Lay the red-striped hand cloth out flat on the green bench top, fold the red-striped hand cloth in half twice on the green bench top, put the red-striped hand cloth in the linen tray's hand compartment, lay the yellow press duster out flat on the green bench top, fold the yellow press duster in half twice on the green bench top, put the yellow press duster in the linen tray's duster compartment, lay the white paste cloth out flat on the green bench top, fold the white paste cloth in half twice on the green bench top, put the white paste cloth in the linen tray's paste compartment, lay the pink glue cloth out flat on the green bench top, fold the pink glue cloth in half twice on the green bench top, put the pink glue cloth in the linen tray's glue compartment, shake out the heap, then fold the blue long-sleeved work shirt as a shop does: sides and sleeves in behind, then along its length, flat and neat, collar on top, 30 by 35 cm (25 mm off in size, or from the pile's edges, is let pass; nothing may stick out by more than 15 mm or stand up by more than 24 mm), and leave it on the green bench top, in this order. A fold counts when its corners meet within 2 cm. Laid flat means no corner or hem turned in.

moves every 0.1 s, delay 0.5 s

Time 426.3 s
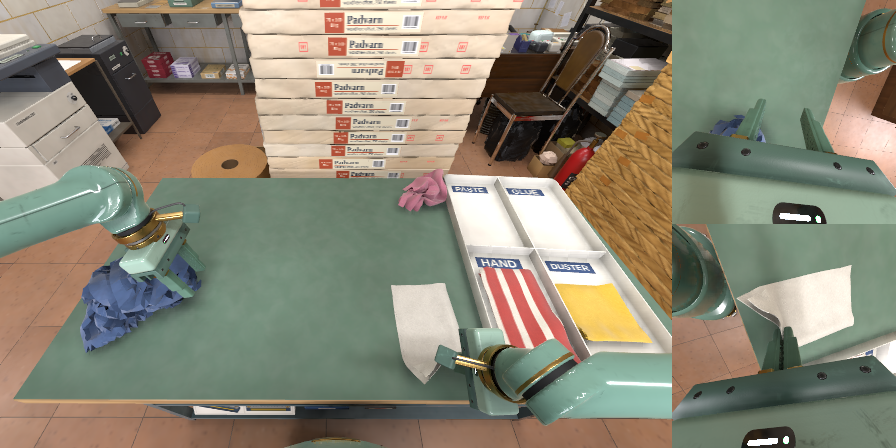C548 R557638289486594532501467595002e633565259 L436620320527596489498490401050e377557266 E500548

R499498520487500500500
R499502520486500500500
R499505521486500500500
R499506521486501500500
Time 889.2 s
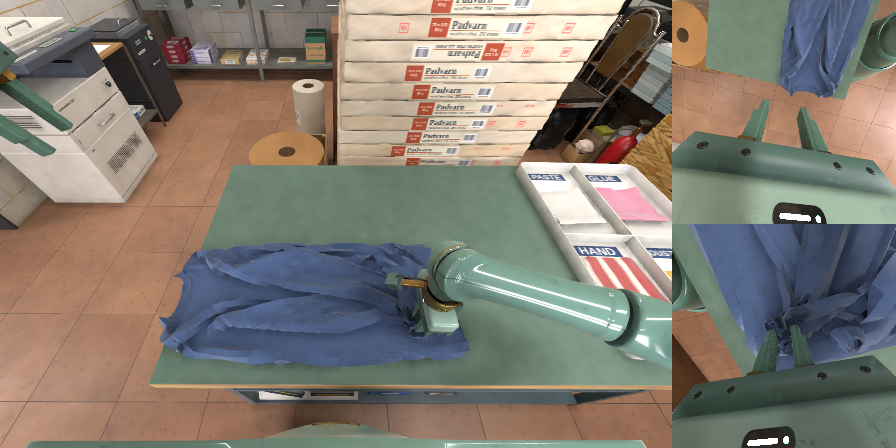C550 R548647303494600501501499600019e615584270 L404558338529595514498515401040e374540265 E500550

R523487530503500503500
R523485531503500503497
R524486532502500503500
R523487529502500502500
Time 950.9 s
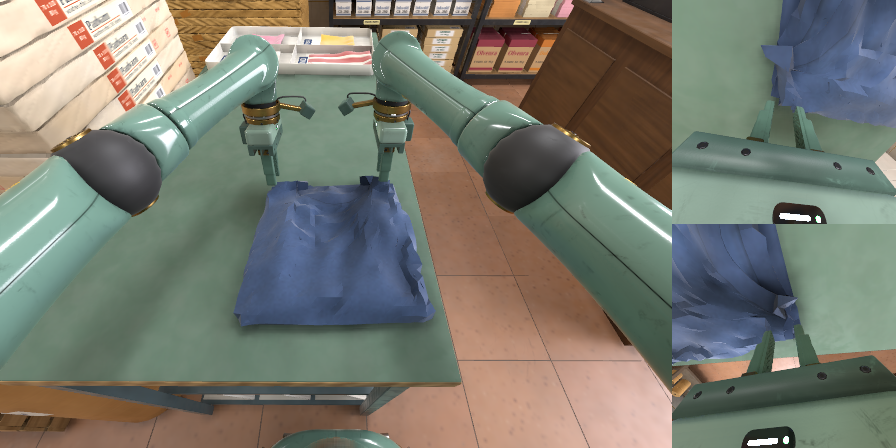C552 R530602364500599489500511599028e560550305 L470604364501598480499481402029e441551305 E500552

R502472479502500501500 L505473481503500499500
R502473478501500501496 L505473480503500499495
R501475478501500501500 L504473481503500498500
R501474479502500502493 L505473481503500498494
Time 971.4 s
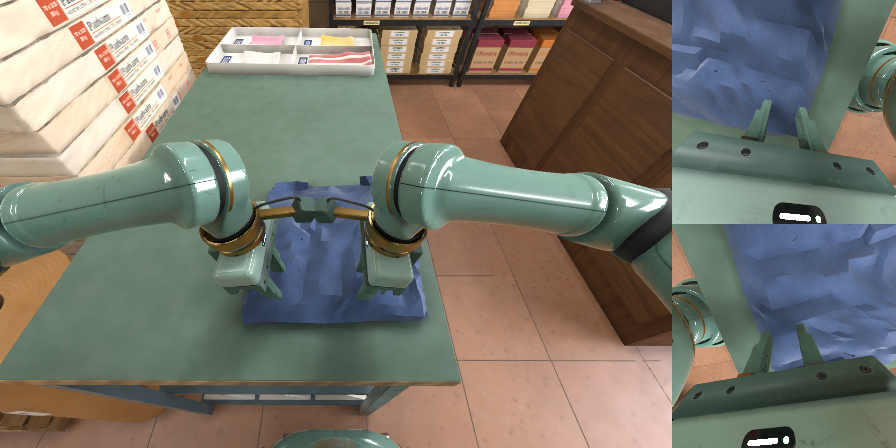C552 R515601297483598502501498600035e595563296 L482602300518598498498498400035e402562289 E500552

R500511499 L501511500
R500507499 L500508500
R500502499 L500502500
R500494500 L500494500
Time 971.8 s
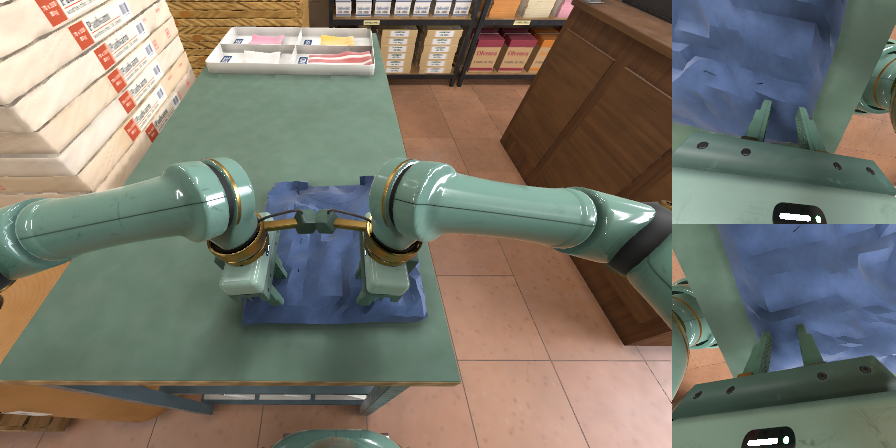C552 R515608297483598501501499600035e595568294 L482608299518598497498498400035e402568287 E500552

R500487500 L500487500
R500483500 L500483500
R500483500 L500482500
R499483500 L500482500
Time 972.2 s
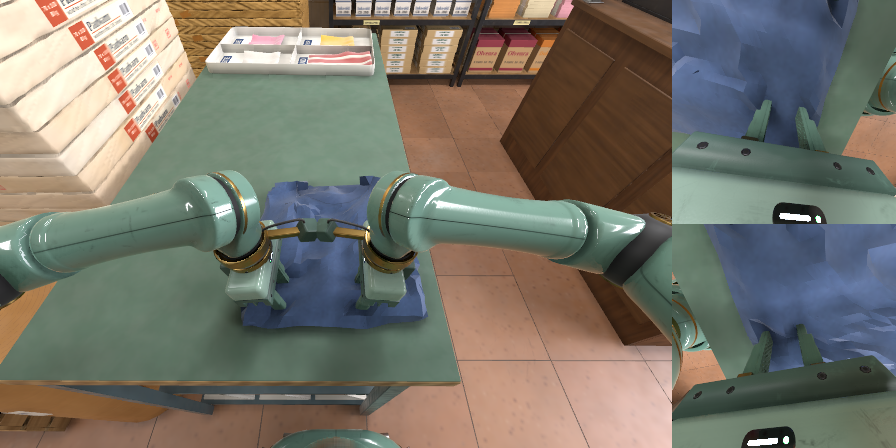C552 R515611297483598501501499600035e595570293 L482612300518598497498498400035e402570286 E500552

R499484500 L500483500
R500490499e499496502 L500489499
R500496499
hold
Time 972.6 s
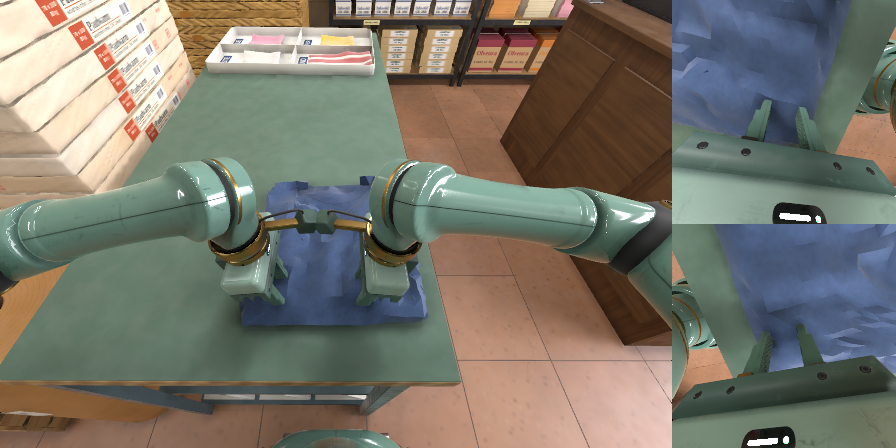C552 R515605297483598501501499600035e595567294 L482606300518598498498498400035e402567287 E500552

hold
R509483504500500498493 L496484504500500502493
R518467508500500497486 L492469507500500504486
R522461509500500496500 L491462508500500505500e500466509
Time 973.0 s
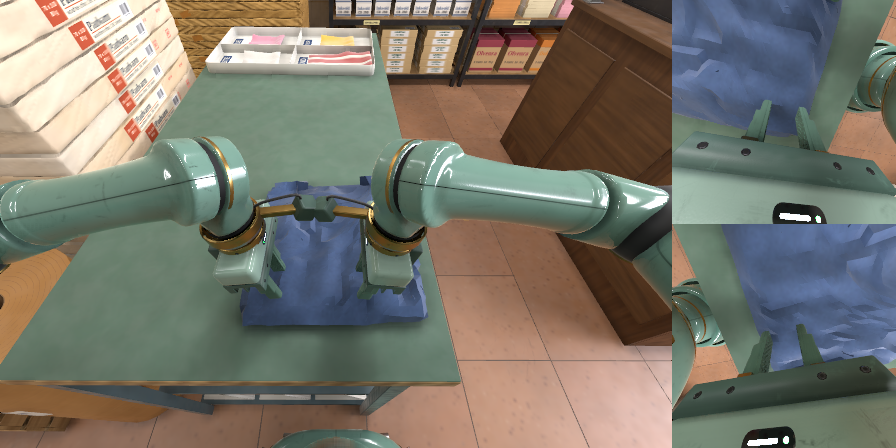C552 R515600297483598501501499600035e595562296 L482601300518598498498498400035e402562289 E500552

R521463509500500495493 L490463508500500505493
R520462509500500495500 L490463509500500505500
R520462510500500495495 L490463509500500505494
R520462509500500495500e507466497 L490462508500500505500
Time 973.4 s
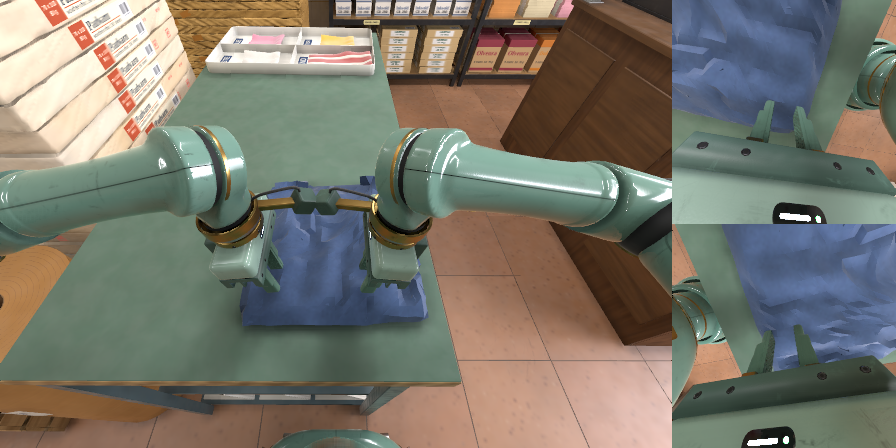C552 R517596298484599501501499600021e596560296 L481596301517599498498498400021e402559290 E500552

R520462508499500495492 L489462508499500505493
R519463508499500495500 L489463509499500505500
R518465508500500495500 L489465509500500504500
R511478505 L493478505
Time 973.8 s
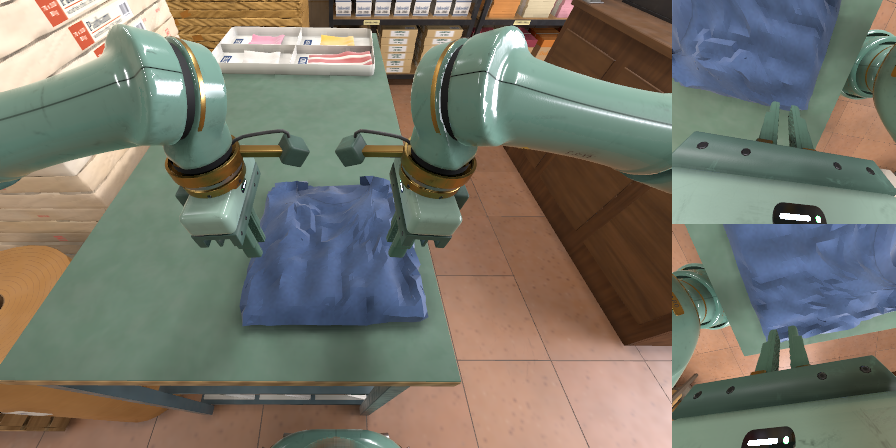C552 R526580303490600502501499600008e601544297 L477580305510600498498498400006e402544293 E500552

hold
L500500500500500501500
R500500500
L500499499
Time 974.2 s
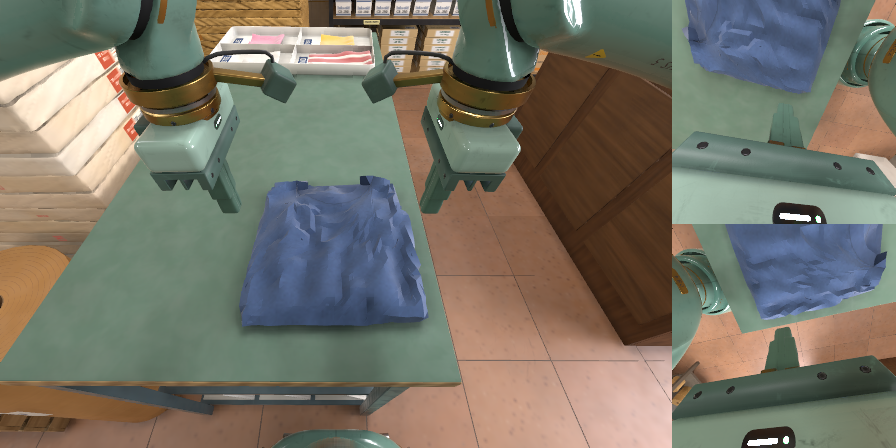C552 R534564306497600501501499600000e604529295 L472564308503600497498497400000e402528293 E500552

R500501498 L501502498
R498513493499500501500 L508514493499500499500e503514505
R495526488498500502500 L516526488499500497500
R495532485498500503500e503530502 L520532485498500497500
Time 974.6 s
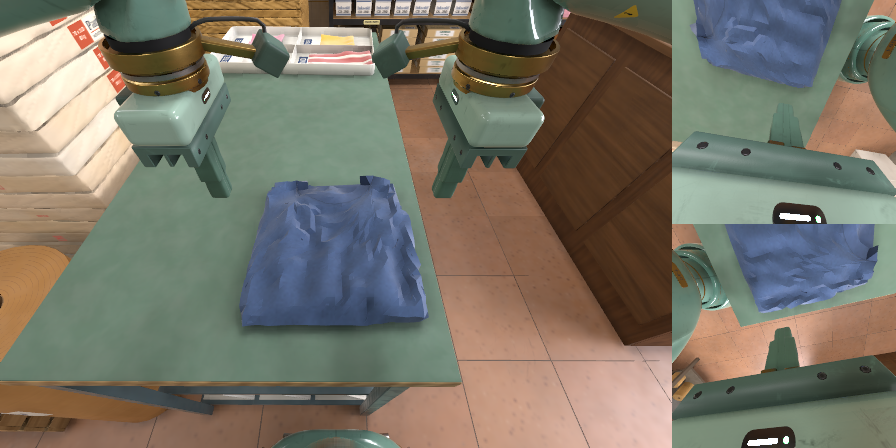C552 R536560307499600501501499600000e605524293 L471561309501600497498497400000e402524292 E500552

R495532485498500503500 L520532484498500497500
R495532484498500503500 L519532485498500496500
R494531484498500503500 L519532486498500496500
R494531485498500504500 L519532485498500497500e512532505
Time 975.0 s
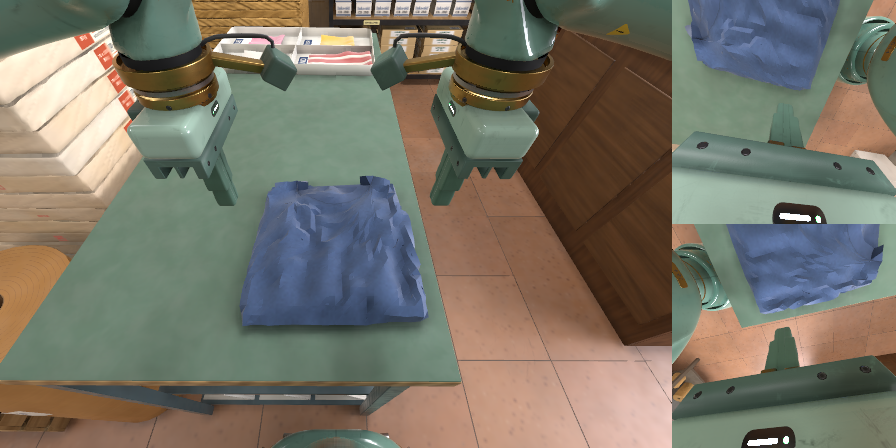C552 R535566305498600500501500600000e606528294 L474566307503600496498496400000e404529294 E500552

R494531486498500504500 L520531483498500497500
R494532486498500503500 L520532484498499496500
R493532486499500503500e500533494 L519532484498500496500
R493533486498500503500 L519532484499500496500
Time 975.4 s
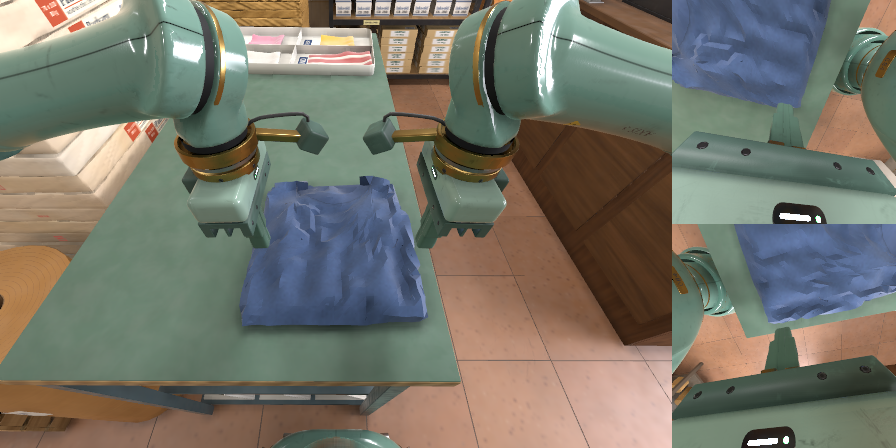C552 R532580298494600497501503600000e607541294 L482581301507599493498493400000e408540297 E500552

R494531488498501503500 L518531485499500497500
R497525492 L512524491499500498500
R500518496500500501500 L504518497
R500515499 L500515500e499516494
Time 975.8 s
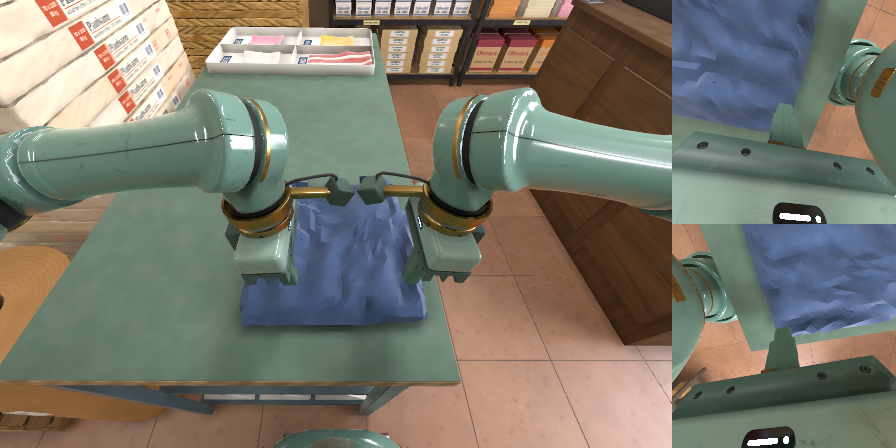C552 R530592294489599494501506600000e607550293 L490593295512599490499490400000e412550298 E500552

R500515500 L499515499
R500515499 L500514499
R501514498 L500513498
R500508499 L500508498
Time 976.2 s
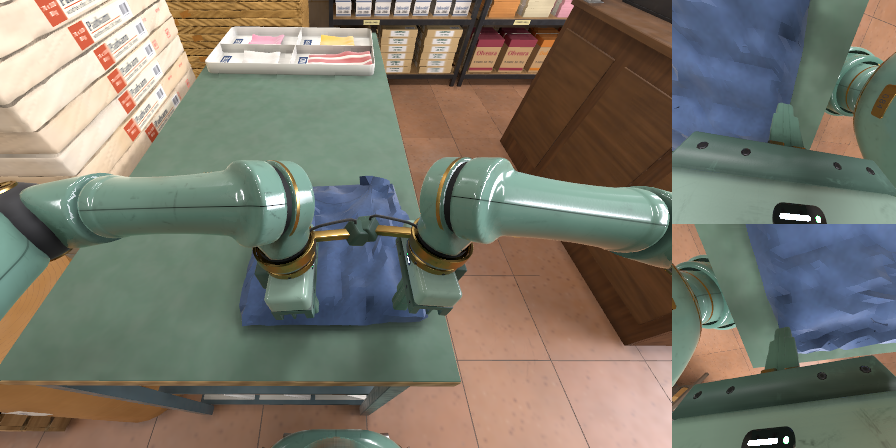C552 R528604289486599492501508600000e607562289 L496605290515598489498489401000e417562297 E500552

R500501500 L499501499
R500491500 L500491501
R500482500 L500482501
R499477500 L500478500
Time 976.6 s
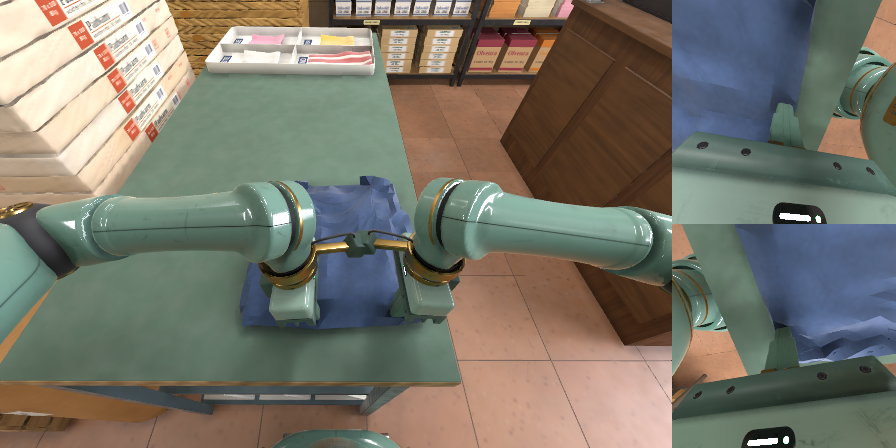C552 R528611289486599492501508600000e608568286 L496612290515598489498489401000e417569294 E500552

R498478499e497487507 L498479500
R489486499 L490487500
R480495499 L481495500e481499492
R475500500 L475500500
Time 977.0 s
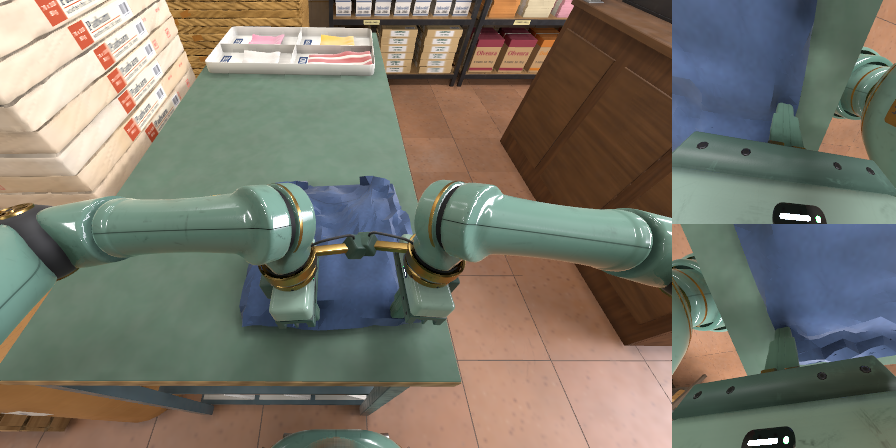C552 R528609289486599493501508600000e608568287 L496610290515598489498489401000e417568294 E500552

R476501500 L476501500
R485506500 L486506500
R495511499 L496512499
R500515499 L500514499
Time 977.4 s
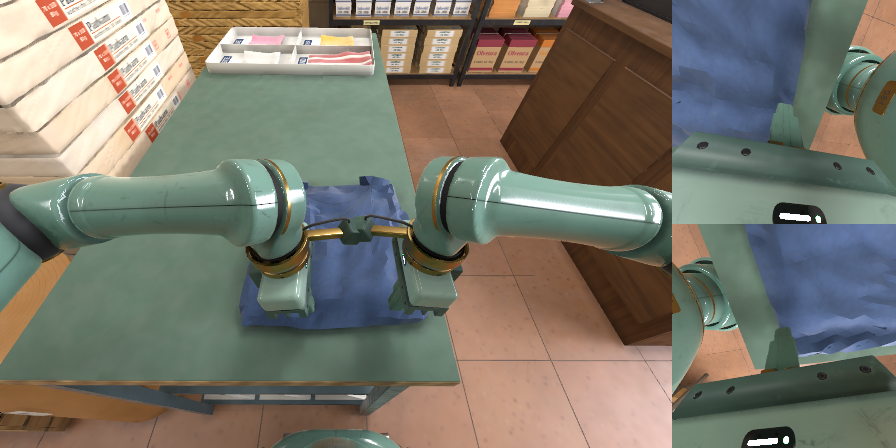C552 R524602289486599493501508600000e603562292 L492603290515598489498489401000e412562295 E500552

R501515499 L500514499
R500514499 L500514499
R500513499 L501513499
R501509499 L501508499
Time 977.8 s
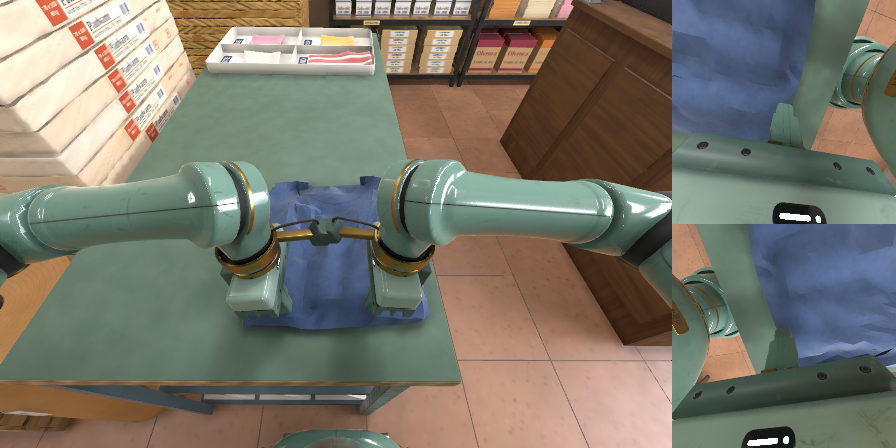C552 R518604289486599492501508600000e597563295 L486605291515598489498489401000e407563292 E500552

R501502499 L500501499
R500491499 L500491499
R500482500e499490506 L499482499e500490505
R500477500 L500477499
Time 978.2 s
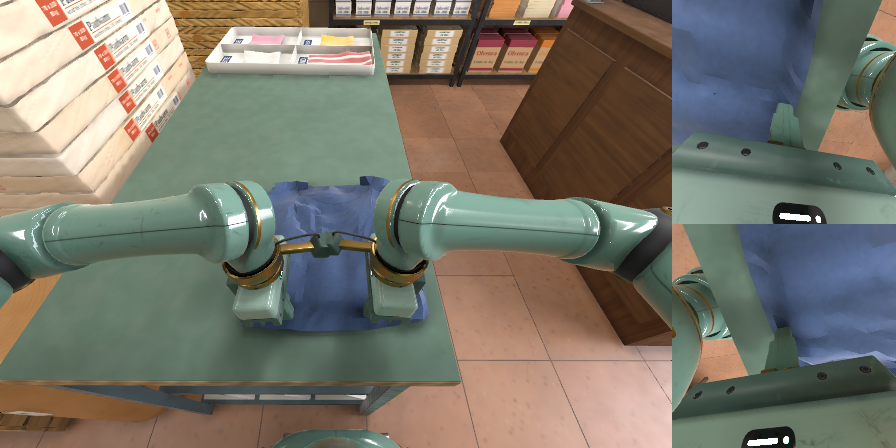C552 R517611289486599492501508600000e597569292 L486612290515598489498489401000e406569289 E500552

R498478500 L498478500
R488486500 L490486500
R478495500 L481495501
R474499500 L476500501
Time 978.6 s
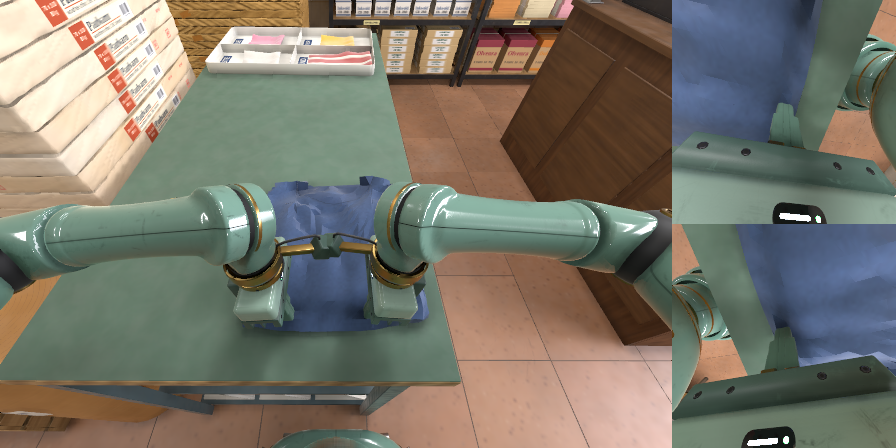C552 R518608289486599493501508600000e597567293 L485609290515598489498489401000e406567290 E500552

R476501501 L478501500
R486506501 L487506499
R495511500 L495512499
R500514499e500516494 L499515500
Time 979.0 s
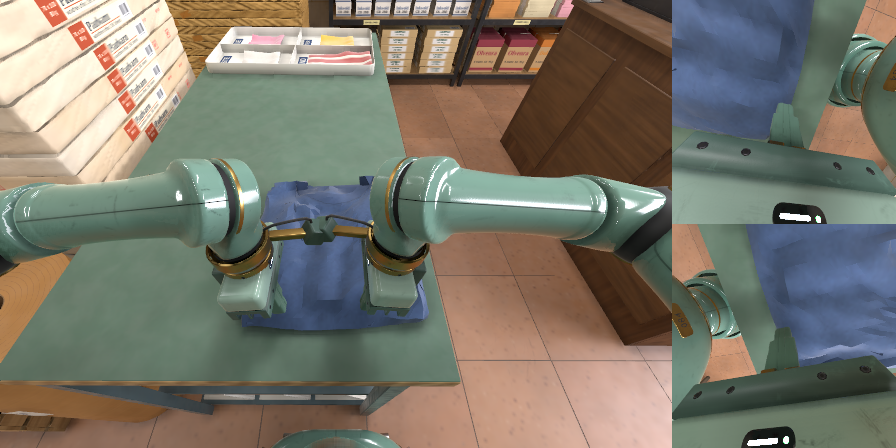C552 R513602289486599492501508600000e592562297 L481603290515598489498489401000e402562290 E500552

R500515499 L500514500
R500515499 L500514499
R500514499 L500514499
R500509499 L500509499
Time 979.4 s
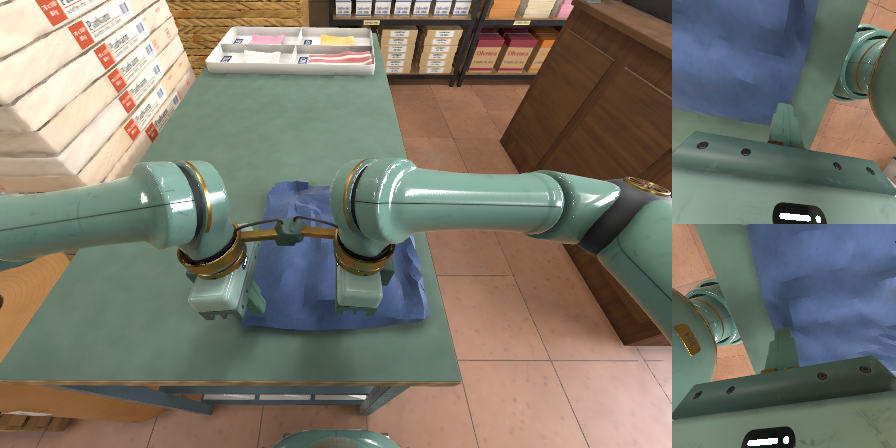C552 R507604289486599492501508600000e586563299 L475605290515598489498489401000e397562285 E500552

R500501500 L500501499e501505498
R500490500 L500490499
R500481499 L500482499
R500477499 L500477499
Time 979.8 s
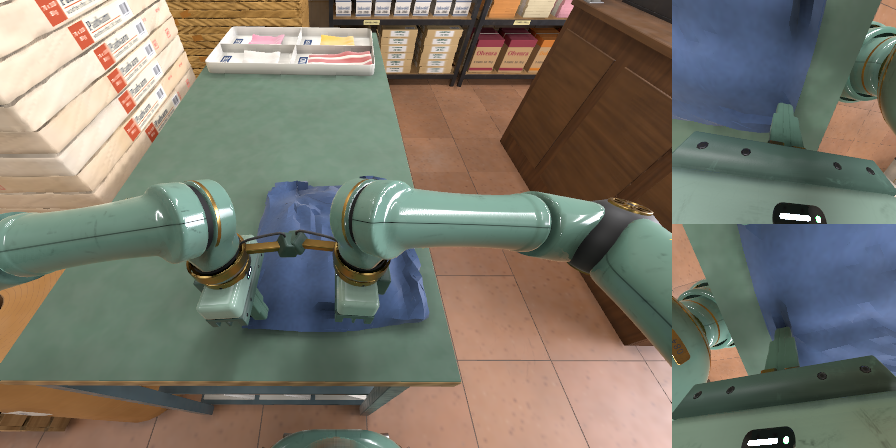C552 R506611289486599492501508600000e586569297 L475611290515598489498489401000e396566283 E500552

R500479499 L501478499
R500487500 L501486499
R500495500
hold
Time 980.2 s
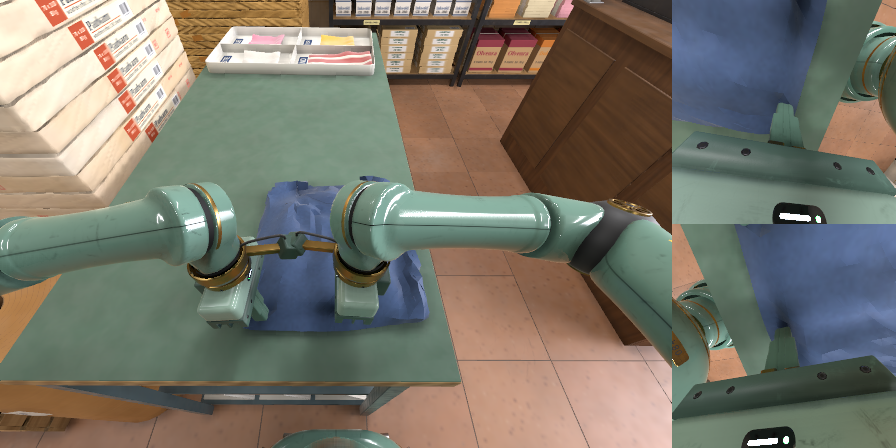C552 R506608289486599493501508600000e586567298 L475609290515598489498489401000e396566283 E500552

hold
R516498503501500498514e513498497 L494498504501500502514
R533497507502500496500 L488497509502500504500
R541497509502500495500 L485496511502500505500
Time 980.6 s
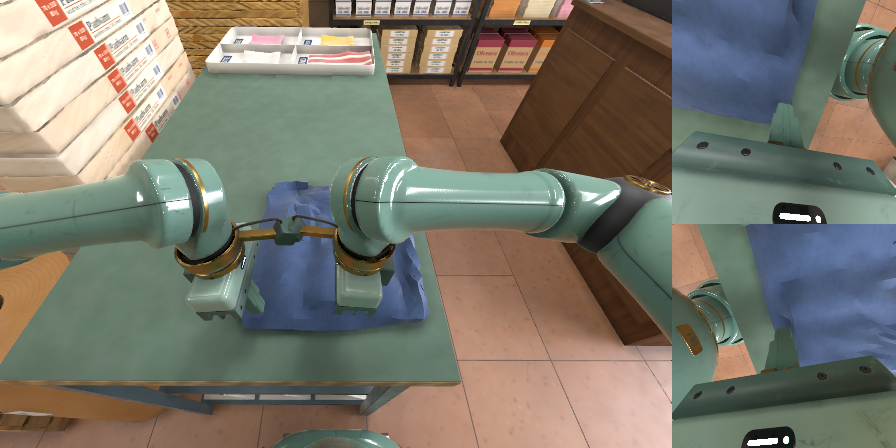C552 R506602289486599493501508600000e585562300 L475603290515598489498489401000e397561285 E500552

R541497509502500494507 L484496511502500506507
R541496509502499494500e531491488 L483496511503500506500
R541496510502499494507 L483496512503500505507
R540496510502500494500 L484496511502500505500
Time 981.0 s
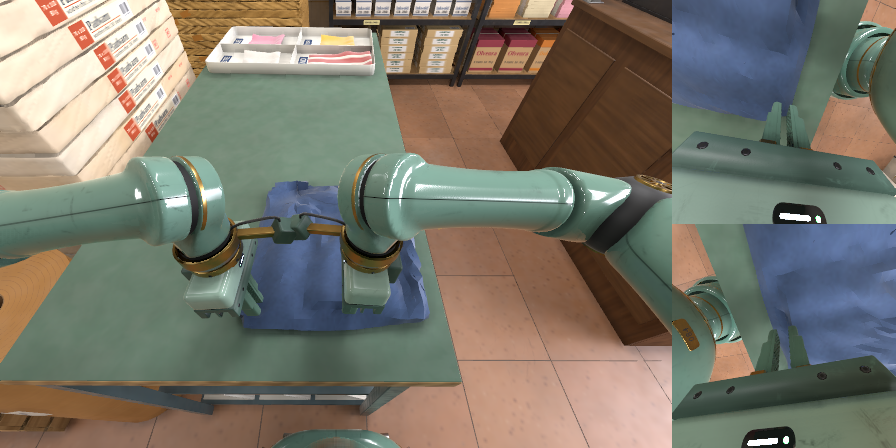C552 R511602290488599494501507600014e588562299 L474602291513599490498490401014e396561285 E500552

R540495510503500494507 L484496511502500506507
R540494510503500495500 L485496511503501506500
R537495509502500495500 L486495510503501505500
R523497505501500496500 L491497506
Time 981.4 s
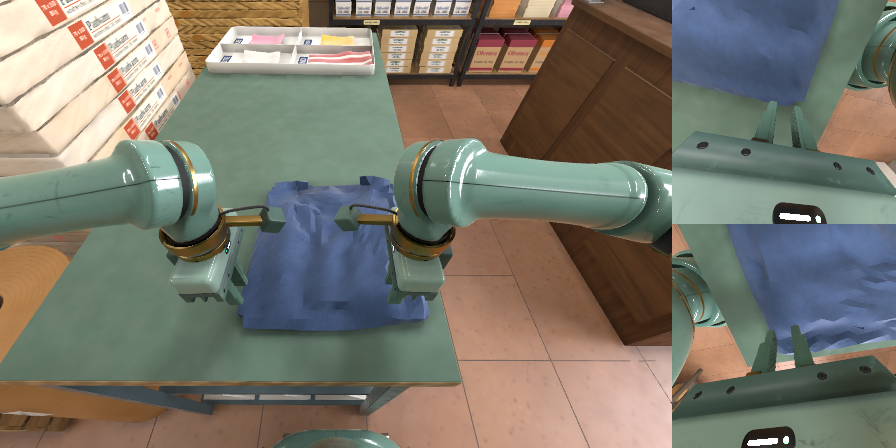C552 R528600294495600497501503600028e601557295 L467601296506600493499493400028e394556285 E500552

hold
hold
L500499499
R500501499 L501501499
